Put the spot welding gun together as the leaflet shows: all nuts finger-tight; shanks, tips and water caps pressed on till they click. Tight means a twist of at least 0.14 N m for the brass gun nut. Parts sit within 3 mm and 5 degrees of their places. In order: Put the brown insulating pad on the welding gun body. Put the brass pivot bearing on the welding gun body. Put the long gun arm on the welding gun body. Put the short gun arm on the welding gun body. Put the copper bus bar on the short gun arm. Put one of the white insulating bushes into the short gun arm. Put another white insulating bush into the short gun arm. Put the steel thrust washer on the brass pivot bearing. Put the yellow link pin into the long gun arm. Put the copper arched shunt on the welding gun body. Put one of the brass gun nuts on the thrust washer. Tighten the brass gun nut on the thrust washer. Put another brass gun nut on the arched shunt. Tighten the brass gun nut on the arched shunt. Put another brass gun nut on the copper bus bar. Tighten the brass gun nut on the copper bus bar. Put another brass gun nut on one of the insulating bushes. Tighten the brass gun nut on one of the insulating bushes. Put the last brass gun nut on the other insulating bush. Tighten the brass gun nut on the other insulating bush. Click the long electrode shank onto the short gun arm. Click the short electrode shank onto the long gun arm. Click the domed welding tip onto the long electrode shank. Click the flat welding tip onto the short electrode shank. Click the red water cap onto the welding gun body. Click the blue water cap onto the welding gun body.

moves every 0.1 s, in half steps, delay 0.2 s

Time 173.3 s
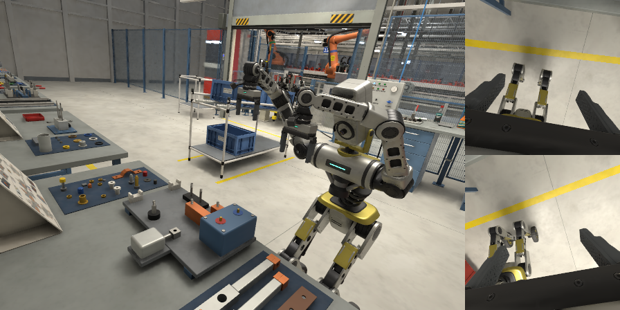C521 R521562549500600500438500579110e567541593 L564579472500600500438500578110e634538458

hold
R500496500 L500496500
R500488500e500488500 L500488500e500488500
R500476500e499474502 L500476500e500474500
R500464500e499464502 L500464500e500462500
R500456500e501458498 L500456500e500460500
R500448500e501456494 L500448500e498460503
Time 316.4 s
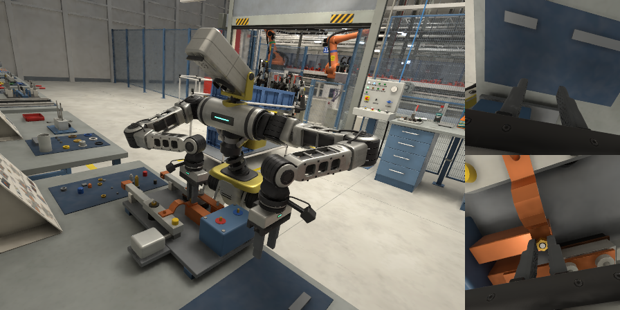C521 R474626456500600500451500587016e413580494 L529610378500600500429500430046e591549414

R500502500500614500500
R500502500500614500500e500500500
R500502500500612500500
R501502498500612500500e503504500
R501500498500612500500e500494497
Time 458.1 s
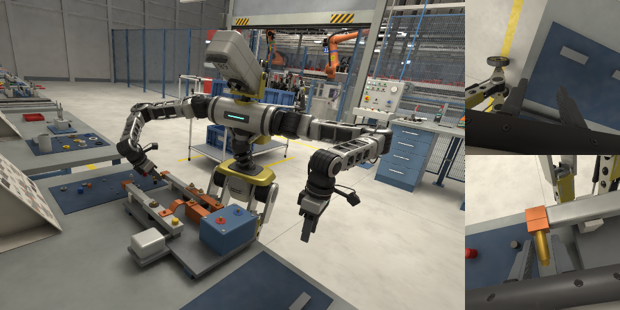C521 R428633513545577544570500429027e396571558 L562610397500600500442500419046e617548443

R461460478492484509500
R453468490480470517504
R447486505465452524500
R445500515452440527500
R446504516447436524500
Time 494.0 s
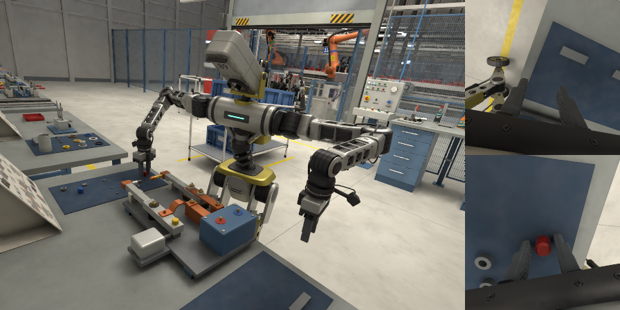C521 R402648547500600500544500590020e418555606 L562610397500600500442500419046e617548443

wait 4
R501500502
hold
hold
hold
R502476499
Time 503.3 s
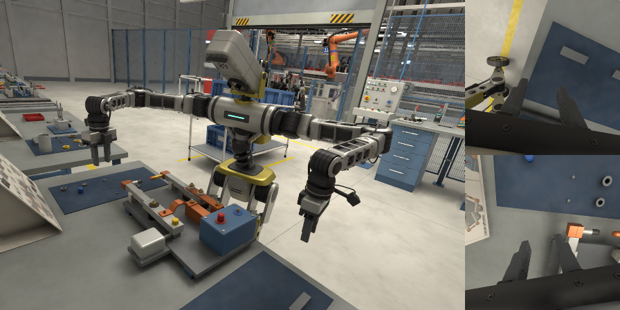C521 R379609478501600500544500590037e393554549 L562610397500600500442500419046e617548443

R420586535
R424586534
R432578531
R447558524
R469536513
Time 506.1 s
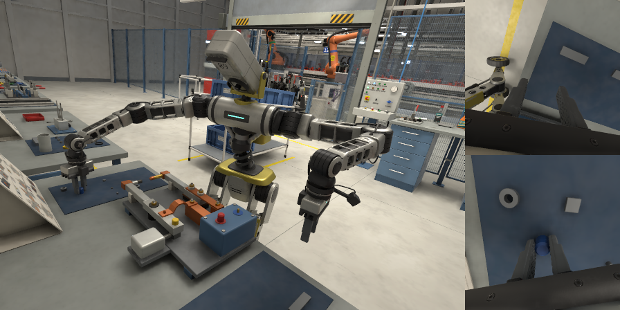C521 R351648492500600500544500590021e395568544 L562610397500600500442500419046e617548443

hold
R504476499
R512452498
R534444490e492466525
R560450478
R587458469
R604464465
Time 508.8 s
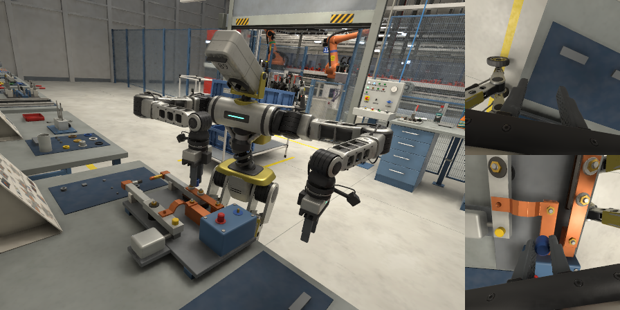C521 R487605445500600501544500590021e426550489 L562610397500600500442500419046e617548443

R609530462
R600532464
R579526470
R554518481
R525508489
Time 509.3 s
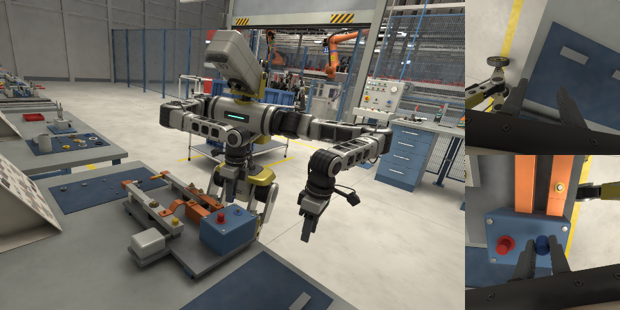C521 R512611436500600501544500590021e453554478 L562610397500600500442500419046e617548443

R506502495
hold
hold
R500506500
R500514500
R500516500
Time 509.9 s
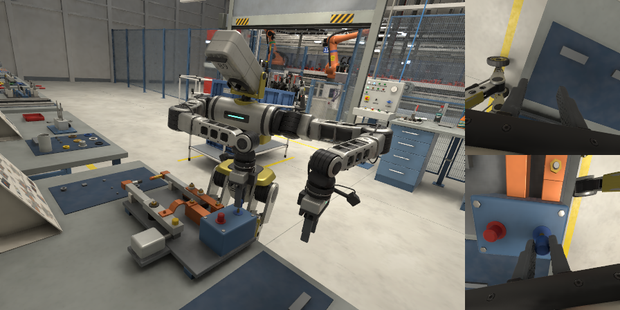C521 R515613435500600500544500590021e457555477 L562610397500600500442500419046e617548443

R500514500
R500516500
R498520501
R501522502
R501518502
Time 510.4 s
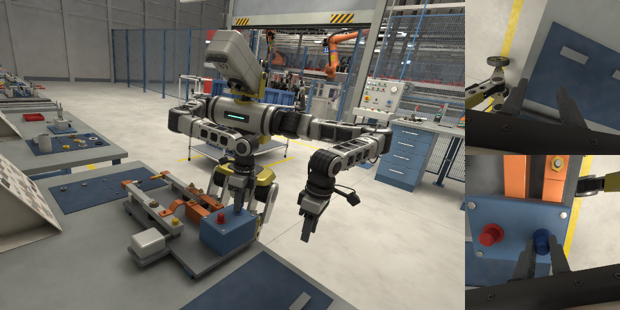C521 R515617434500600500544500590021e457557477 L562610397500600500442500419046e617548443

R501516502
R501514502
R501506502
R501496502
hold
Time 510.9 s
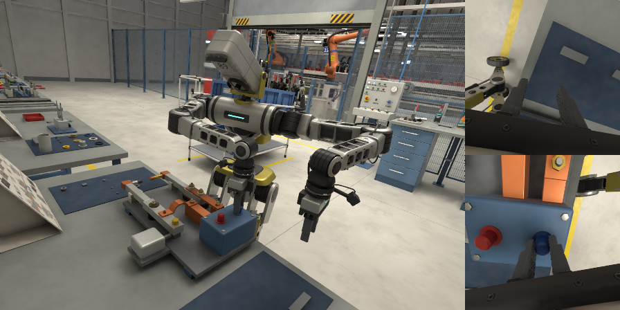C521 R515618434500600500544500590021e457557477 L562610397500600500442500419046e617548443

R501494502
hold
hold
R500500500500500500500
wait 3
R500500500500500500513
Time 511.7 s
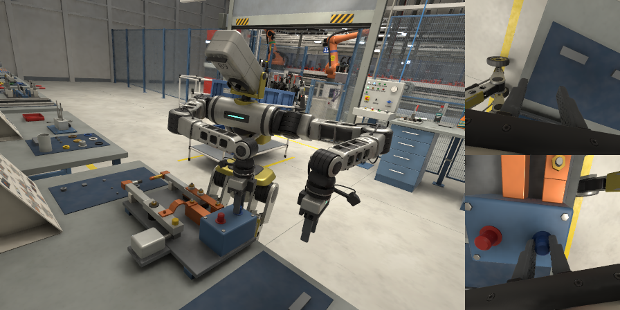C521 R515618434500600500544500590021e457557477 L562610397500600500442500419046e617548443

hold
hold
hold
R500490500
R501466502
R495444504
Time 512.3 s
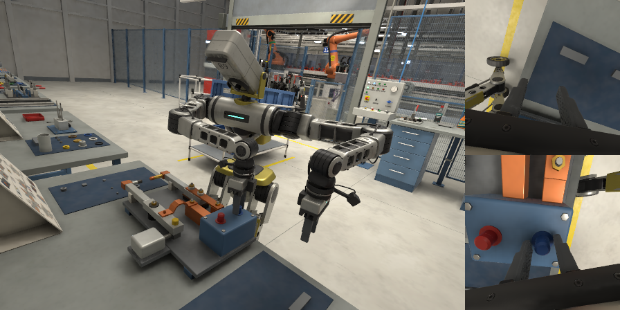C521 R515618434500600500544500590034e457557477 L562610397500600500442500419046e617548443

R485438510
R468442521
R440452540502502499500
R414460553
R404464562501504502500
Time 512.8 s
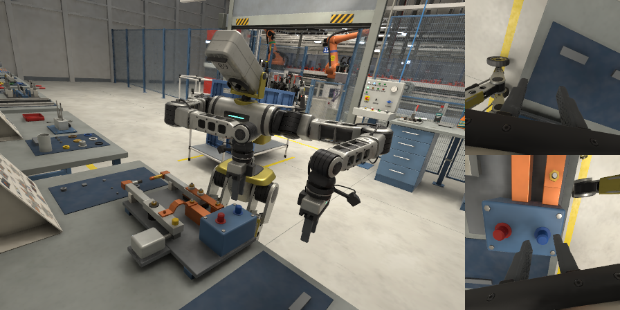C521 R510603438500600499544501590034e447549479 L562610397500600500442500419046e617548443

R399470566501504502500
R397478567
R395486567503502500500
R394494570503504500500
R394504570
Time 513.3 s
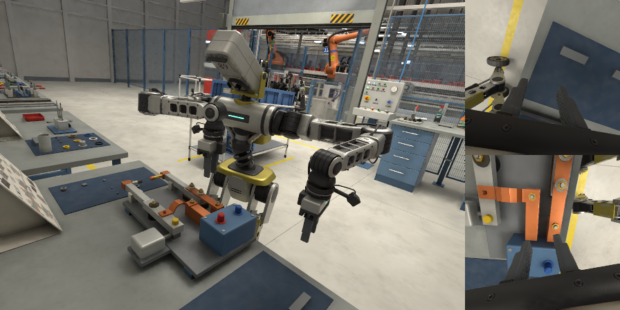C521 R483595456500600499547501589034e419545496 L562610397500600500442500419046e617548443

R396514569501504502500
R396520569
R396522569503504500500
R397524567
R397524567500502500500
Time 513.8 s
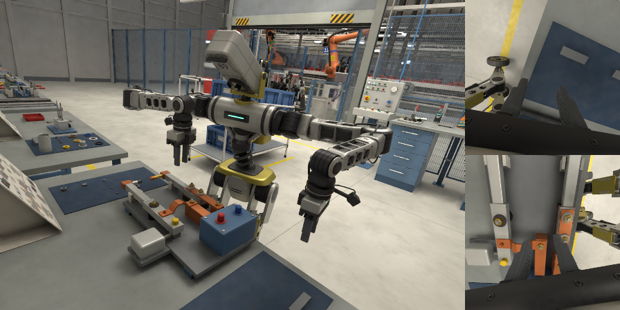C521 R451598477500600500550500587034e398550526 L562610397500600500442500419046e617548443

R396522566500504500500
R397522567
R397524567501502502500
R397524567501504502500
R399522566
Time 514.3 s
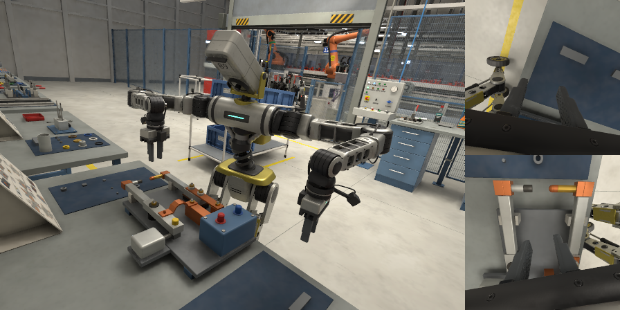C521 R425604494501600499552500585034e394554563 L562610397500600500442500419046e617548443

R398522565501504502500
R396522566
R397522567500502500500
R399522566500504500500
R402522564
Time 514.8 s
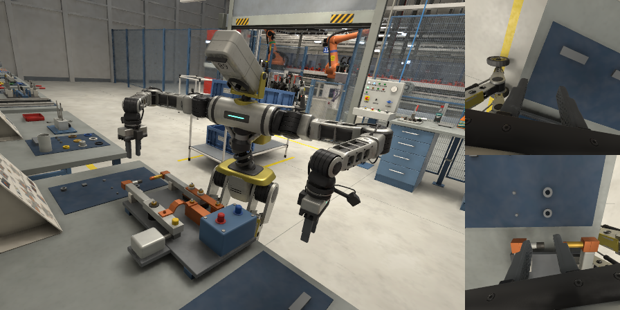C521 R397610513500600500555500584034e403554586 L562610397500600500442500419046e617548443

R412518557501502502500e512502524
R432514544e507504515
R458508527e504502507
R481504511e500500503
hold
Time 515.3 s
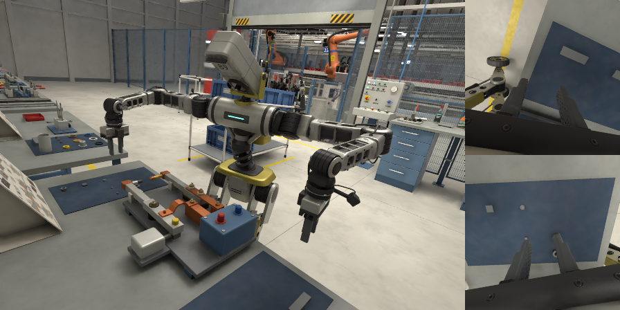C521 R374615528501600500557500582034e406554592 L562610397500600500442500419046e617549443

R500500497500502500500
R502500499
hold
hold
hold
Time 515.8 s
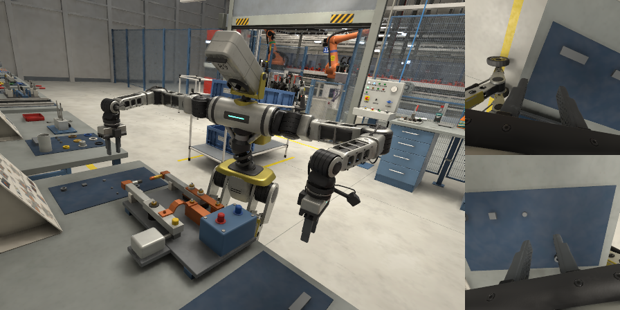C521 R372615529500600500557499582034e406554592 L562610397500600500442500419046e617548443

hold
hold
hold
hold
hold
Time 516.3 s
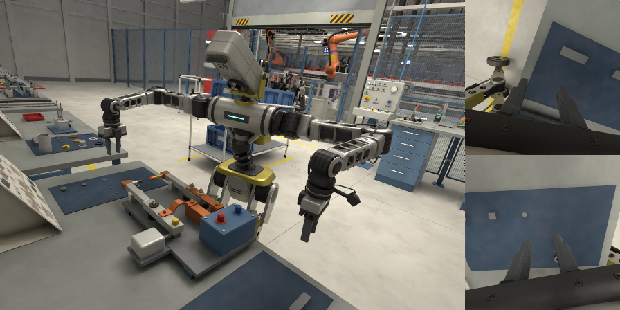C521 R372615529500600500557500582034e406554592 L562610397500600500442500419046e617548443

hold
hold
hold
hold
hold
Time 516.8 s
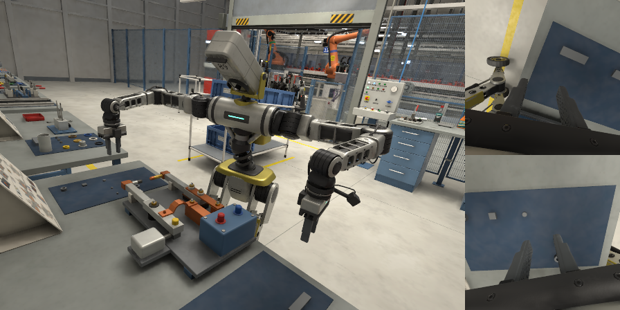C521 R372615529500600500557500582034e406554592 L562610397500600500442500419046e617548443

done
